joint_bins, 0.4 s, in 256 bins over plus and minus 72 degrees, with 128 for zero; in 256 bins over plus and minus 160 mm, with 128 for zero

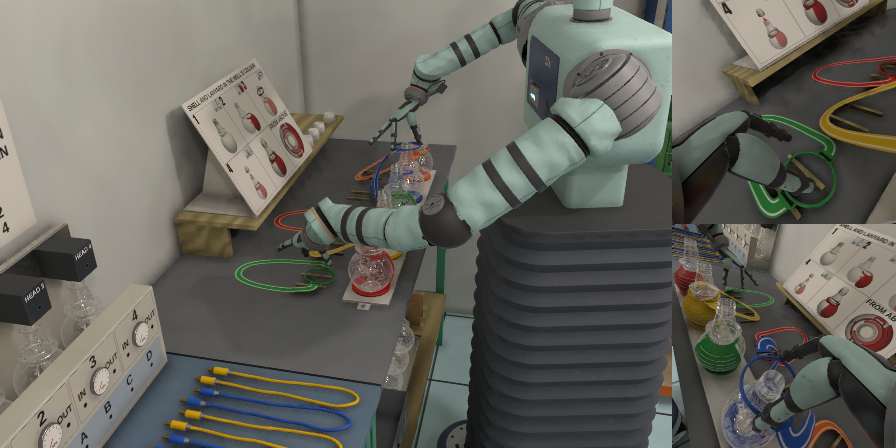R joints -35 84 6 103 136 -44 -24, 283 -455 964, -14 34 -93, 96 29 -3, 81, tips 10 2 106, 23 81 107, 4 132 82. L joints 52 14 -61 55 80 -40 23, 512 -58 856, -22 -34 -91, -84 54 1, 79, tips 17 -10 107, 22 -74 108, 4 -129 85. Torso joints 362. Base. Camera 419 1180 1596, 3 -88 -47, -100 -1 -5

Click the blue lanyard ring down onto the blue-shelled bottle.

139 121 116 123 123 128 126 245 128 128 128 128 128 128 128 128 128 128 128 128 128 128 128 128 249 128 128 128 128 128 128 128 128 128 128 128 128 128
